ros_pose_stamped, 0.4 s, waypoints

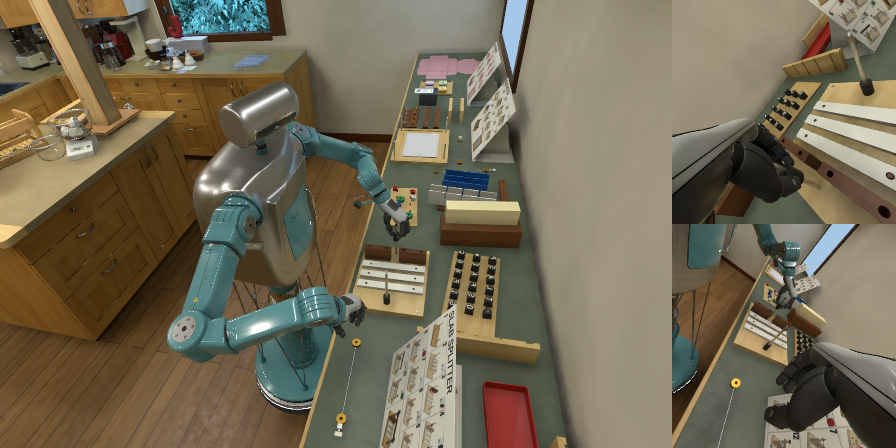R 374 -359 1073, 0 0 -100, 42 91 0, 32, tips 15 23 125, 21 71 126, 4 70 125. L 431 113 980, 1 1 -100, -94 34 0, 13, tips 15 -31 124, 21 -59 125, 4 -59 125. Base. Camera 566 -921 1893, -25 73 -63, 96 25 -9
right_pose: {position: {x: 0.3744, y: -0.3593, z: 1.0728}, orientation: {x: 0.216, y: 0.976, z: -0.001, w: 0.001}}
right_gripper: {position: 0.0324}
right_thumb: {thumb_x: 0.0145, thumb_y: 0.0230, thumb_z: 0.1248}
right_index: {index_x: 0.0213, index_y: 0.0706, index_z: 0.1259}
right_middle: {middle_x: 0.0041, middle_y: 0.0702, middle_z: 0.1254}
left_pose: {position: {x: 0.4314, y: 0.1130, z: 0.9805}, orientation: {x: -0.576, y: 0.817, z: 0.004, w: 0.007}}
left_gripper: {position: 0.0132}
left_thumb: {thumb_x: 0.0154, thumb_y: -0.0312, thumb_z: 0.1244}
left_index: {index_x: 0.0208, index_y: -0.0595, index_z: 0.1247}
left_middle: {middle_x: 0.0041, middle_y: -0.0593, middle_z: 0.1255}
base: {forward: 0.0000, left: 0.0000, turn_left: 0.000}

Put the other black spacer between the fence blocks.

right_pose: {position: {x: 0.3742, y: -0.3592, z: 1.0728}, orientation: {x: 0.216, y: 0.976, z: -0.001, w: 0.001}}
right_gripper: {position: 0.0329}
right_thumb: {thumb_x: 0.0147, thumb_y: 0.0227, thumb_z: 0.1249}
right_index: {index_x: 0.0213, index_y: 0.0714, index_z: 0.1259}
right_middle: {middle_x: 0.0041, middle_y: 0.0700, middle_z: 0.1254}
left_pose: {position: {x: 0.4308, y: 0.1139, z: 0.9667}, orientation: {x: -0.576, y: 0.817, z: 0.003, w: 0.008}}
left_gripper: {position: 0.0000}
left_thumb: {thumb_x: 0.0143, thumb_y: -0.0474, thumb_z: 0.1193}
left_index: {index_x: 0.0209, index_y: -0.0537, index_z: 0.1228}
left_middle: {middle_x: 0.0039, middle_y: -0.0494, middle_z: 0.1205}
base: {forward: 0.0001, left: -0.0002, turn_left: 0.000}
